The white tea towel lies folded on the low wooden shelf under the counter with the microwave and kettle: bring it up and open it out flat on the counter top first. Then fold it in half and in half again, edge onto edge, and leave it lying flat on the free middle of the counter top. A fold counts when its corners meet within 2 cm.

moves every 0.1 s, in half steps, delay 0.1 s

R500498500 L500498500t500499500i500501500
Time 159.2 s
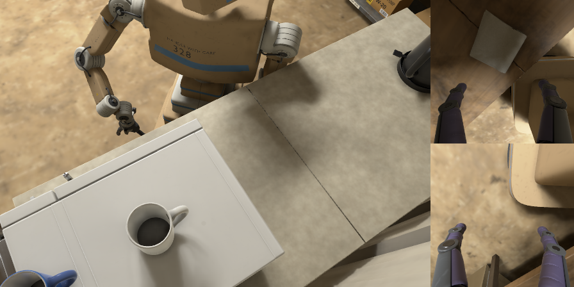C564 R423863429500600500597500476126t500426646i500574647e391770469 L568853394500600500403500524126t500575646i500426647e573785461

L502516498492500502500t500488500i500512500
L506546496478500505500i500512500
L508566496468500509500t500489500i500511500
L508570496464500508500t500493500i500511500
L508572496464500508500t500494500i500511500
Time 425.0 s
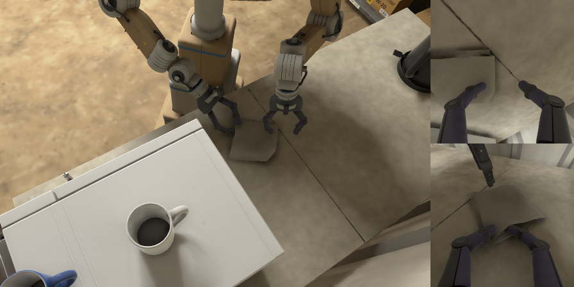C564 R529736378570555454446500416021t500481646i500518646e442676447 L566726370514596474598483490057t500538646i500463647e594685440

R483460511t500501500 L505524532
R473450517 L503522520
R461442524 L501518512
R455438530e431500513 L498512506
R446436536 L498508504
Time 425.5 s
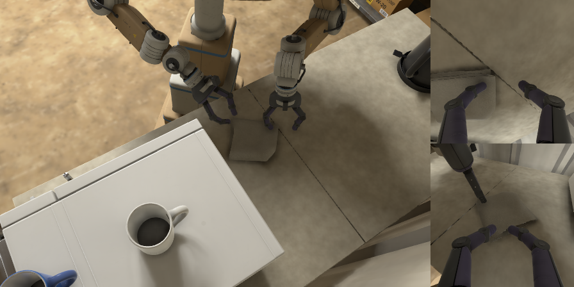C564 R525726381570555454445500416020t500481646i500518646e431678450 L567732376514596474598483490057t500538646i500463647e596685447

R442436537
R446440536 L500502502i500499500
R450446534 Li500498500
R461460526 L506500502
R473472519 L512500503
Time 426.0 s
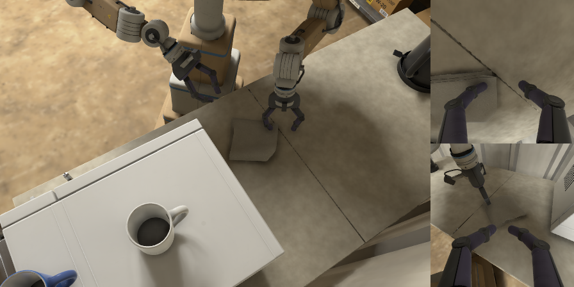C564 R509709391570555454445499416020t500482646i500518646e414677455 L567734377514596474598483490056t500538646i500465646e596685447

R486482509 L520500501i500498501
R496492506 L528500499498498498500
L536500498
L544502496498496498500
L550502496
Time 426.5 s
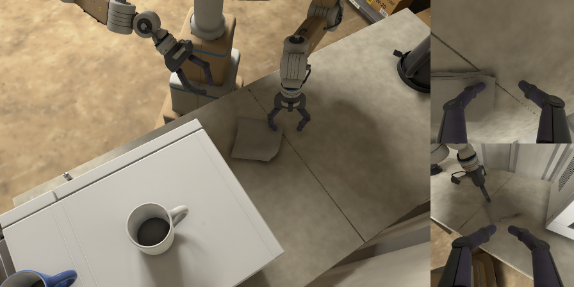C564 R506706393570555454446500416020t500482646i500518646e409676456 L572734376514595473598483491059t500538646i500462646e595685450

L556502497498496498500i500501501
L560502497496496498500
L562502497496496498500i500502501
L564502495496496498500
L564502495498496498500
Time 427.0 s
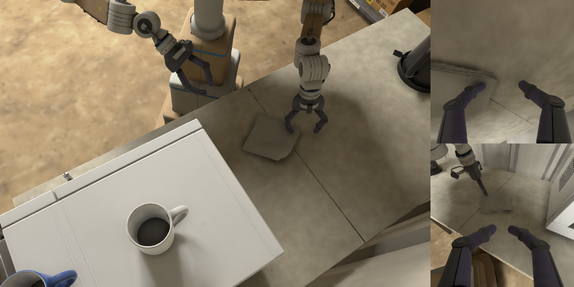C564 R506706393570555454446500416020t500482646i500518646e410676456 L586734374514595471599484495059t500538646i500462647e589687457

L562502495498496496500i500502500
L558502497498496496500
L554502496498496498500
L550500496498496498500
L542500498
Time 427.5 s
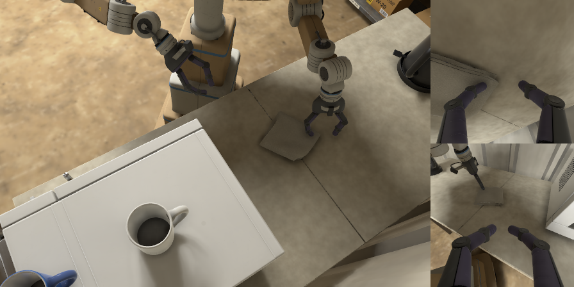C564 R506706393570555454446500416020t500482646i500518646e410676456 L601734373515594470599484498057t500538646i500464646e580689456

L534502500498498498500
L524500501498498498500
L516500501
Li500500501
L504500502
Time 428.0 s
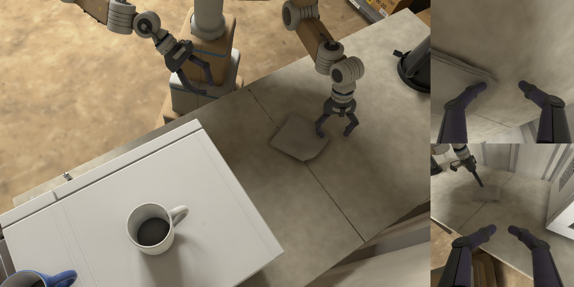C564 R506706393570555454446500416020t500482646i500518646e410676456 L609734372516594469599483500057t500538646i500464646e577689453

hold
L502502502
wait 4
R502498502 Li500499500
hold
R502498502
hold
hold
L502494502
L500486502i500500501
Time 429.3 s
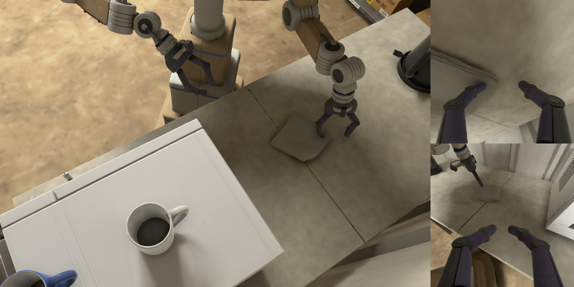C564 R506706393570555454446500416020t500482646i500518646e410676456 L609734372516594469599483500057t500538646i500463646e577689453

L498472504496500500500i500500501
L494460506492500504500
L482446505488502505500
L470436503486502507500i500500499e476500501
L464434504488502507500e486500505
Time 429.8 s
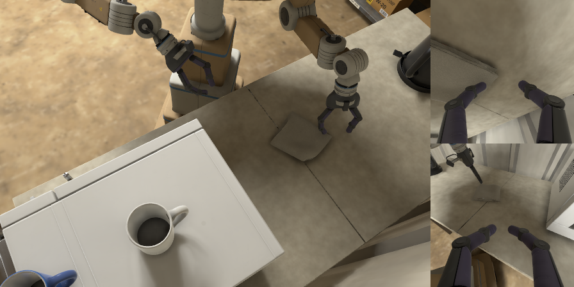C564 R506706393570555454446500416020t500482646i500518646e410676456 L608726372514592464599486501058t500538646i500463647e574689454

L462438504488502507500
L468450505490502506500
L476466505492502504500
L488482503
L496492502
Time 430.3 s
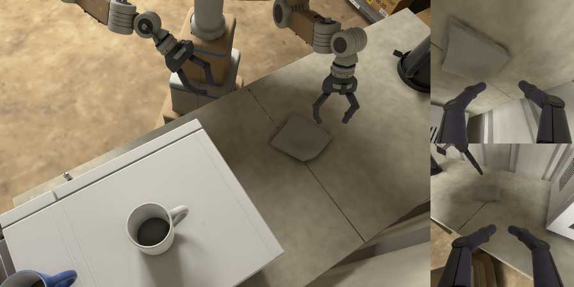C564 R506706393570555454446500416020t500482646i500518646e410676456 L599712373508589455600491500058t500538646i500463646e570689455

hold
hold
hold
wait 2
L502498502
hold
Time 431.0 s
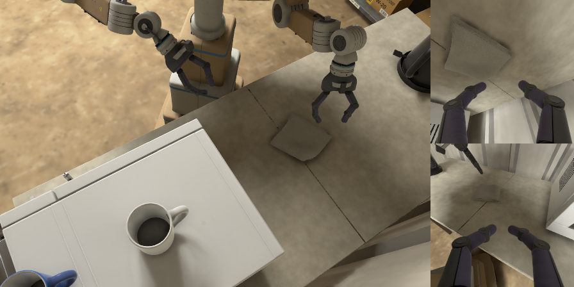C564 R506706393570555454446500416020t500482646i500518646e410676456 L599712372508589454600491500058t500538646i500463646e570689455

hold
hold
hold
hold
hold
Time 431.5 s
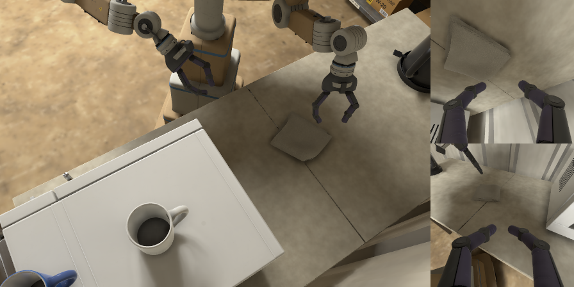C564 R506706393570555454446500416020t500482646i500518646e410676456 L599712372508589454600491500058t500538646i500463646e570689455

hold
hold
hold
